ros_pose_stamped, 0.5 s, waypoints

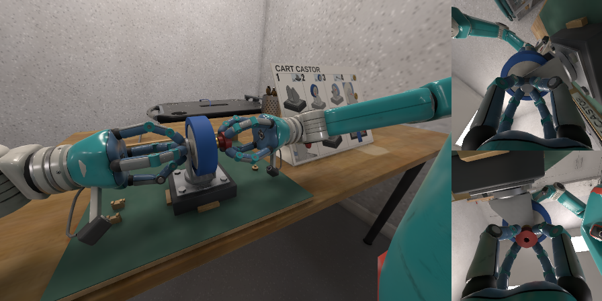R 338 -234 121, 30 95 0, -55 17 82, 30, tips 0 -21 123, 21 0 123, 0 22 122, -22 0 123. L 364 -148 122, -30 -95 1, -19 5 -98, 16, tips 0 15 123, 14 0 123, 0 -14 123, -15 0 123. Base. Head -41 26. Camera 147 -61 226, 68 -60 -43, -66 -75 0
right_pose: {position: {x: 0.3382, y: -0.2343, z: 0.1207}, orientation: {x: -0.109, y: 0.699, z: 0.633, w: 0.314}}
right_gripper: {position: 0.0295}
right_thumb: {thumb_x: 0.0000, thumb_y: -0.0213, thumb_z: 0.1226}
right_index: {index_x: 0.0209, index_y: 0.0000, index_z: 0.1227}
right_middle: {middle_x: 0.0000, middle_y: 0.0217, middle_z: 0.1220}
right_ring: {ring_x: -0.0219, ring_y: 0.0000, ring_z: 0.1226}
left_pose: {position: {x: 0.3643, y: -0.1478, z: 0.1222}, orientation: {x: -0.038, y: -0.704, z: 0.687, w: 0.177}}
left_gripper: {position: 0.0161}
left_thumb: {thumb_x: 0.0000, thumb_y: 0.0153, thumb_z: 0.1229}
left_index: {index_x: 0.0143, index_y: 0.0000, index_z: 0.1227}
left_middle: {middle_x: 0.0000, middle_y: -0.0142, middle_z: 0.1231}
left_ring: {ring_x: -0.0155, ring_y: 0.0000, ring_z: 0.1228}
base: {forward: 0.0000, left: 0.0000, turn_left: 0.000}
head: {pan: -0.721, tilt: 0.449}

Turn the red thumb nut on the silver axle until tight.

right_pose: {position: {x: 0.3382, y: -0.2348, z: 0.1213}, orientation: {x: 0.257, y: 0.658, z: 0.706, w: -0.048}}
right_gripper: {position: 0.0145}
right_thumb: {thumb_x: 0.0000, thumb_y: -0.0047, thumb_z: 0.1143}
right_index: {index_x: -0.0029, index_y: 0.0000, index_z: 0.1097}
right_middle: {middle_x: 0.0000, middle_y: -0.0008, middle_z: 0.1103}
right_ring: {ring_x: 0.0016, ring_y: 0.0000, ring_z: 0.1099}
left_pose: {position: {x: 0.3643, y: -0.1480, z: 0.1223}, orientation: {x: -0.039, y: -0.704, z: 0.687, w: 0.177}}
left_gripper: {position: 0.0013}
left_thumb: {thumb_x: 0.0010, thumb_y: 0.0023, thumb_z: 0.1159}
left_index: {index_x: -0.0002, index_y: -0.0010, index_z: 0.1157}
left_middle: {middle_x: 0.0060, middle_y: 0.0037, middle_z: 0.1132}
left_ring: {ring_x: 0.0005, ring_y: -0.0020, ring_z: 0.1147}
base: {forward: 0.0000, left: -0.0001, turn_left: 0.000}
